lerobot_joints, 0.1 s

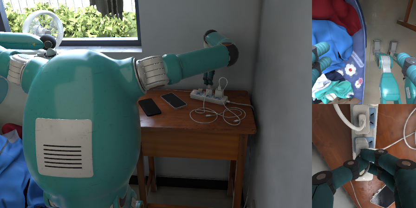R joints 80 78 -60 75 91 -84 -145, 555 -445 847, 0 0 -100, -95 32 1, 0, tips 0 -2 141, 12 3 143, -12 8 146. L joints 96 93 -76 134 -85 78 -26, 369 275 892, 0 0 -100, 1 -100 0, 95, tips 0 57 146, 12 -56 146, -12 -56 146. Torso joints 421. Base. Camera -945 -409 1585, 86 14 -50, 13 -99 -5
{"right_j1.pos": 80.3, "right_j2.pos": 77.5, "right_j3.pos": -60.2, "right_j4.pos": 74.5, "right_j5.pos": 91.0, "right_j6.pos": -84.5, "right_j7.pos": -145.3, "right_grip.pos": 0, "right_thumb_x.pos": 0.0, "right_thumb_y.pos": -2.2, "right_thumb_z.pos": 141.3, "right_index_x.pos": 11.5, "right_index_y.pos": 2.9, "right_index_z.pos": 143.4, "right_middle_x.pos": -11.5, "right_middle_y.pos": 7.9, "right_middle_z.pos": 145.6, "left_j1.pos": 96.3, "left_j2.pos": 93.0, "left_j3.pos": -76.1, "left_j4.pos": 133.9, "left_j5.pos": -85.4, "left_j6.pos": 77.9, "left_j7.pos": -26.4, "left_grip.pos": 76, "left_thumb_x.pos": 0.0, "left_thumb_y.pos": 56.7, "left_thumb_z.pos": 145.5, "left_index_x.pos": 11.5, "left_index_y.pos": -55.8, "left_index_z.pos": 146.3, "left_middle_x.pos": -11.5, "left_middle_y.pos": -55.8, "left_middle_z.pos": 146.3, "t1.pos": 420.6, "forward.pos": 0.0, "left.pos": 0.0, "turn_left.pos": 0.0}

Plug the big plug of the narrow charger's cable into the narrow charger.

{"right_j1.pos": 80.9, "right_j2.pos": 77.4, "right_j3.pos": -60.0, "right_j4.pos": 73.9, "right_j5.pos": 90.8, "right_j6.pos": -85.0, "right_j7.pos": -145.6, "right_grip.pos": 16, "right_thumb_x.pos": 0.0, "right_thumb_y.pos": -21.0, "right_thumb_z.pos": 145.3, "right_index_x.pos": 11.5, "right_index_y.pos": 19.0, "right_index_z.pos": 146.4, "right_middle_x.pos": -11.5, "right_middle_y.pos": 19.9, "right_middle_z.pos": 146.4, "left_j1.pos": 96.3, "left_j2.pos": 93.0, "left_j3.pos": -76.1, "left_j4.pos": 133.8, "left_j5.pos": -85.4, "left_j6.pos": 77.9, "left_j7.pos": -26.4, "left_grip.pos": 76, "left_thumb_x.pos": 0.0, "left_thumb_y.pos": 56.4, "left_thumb_z.pos": 146.3, "left_index_x.pos": 11.5, "left_index_y.pos": -56.2, "left_index_z.pos": 146.2, "left_middle_x.pos": -11.5, "left_middle_y.pos": -56.2, "left_middle_z.pos": 146.2, "t1.pos": 420.9, "forward.pos": 0.1, "left.pos": -0.1, "turn_left.pos": 0.0}
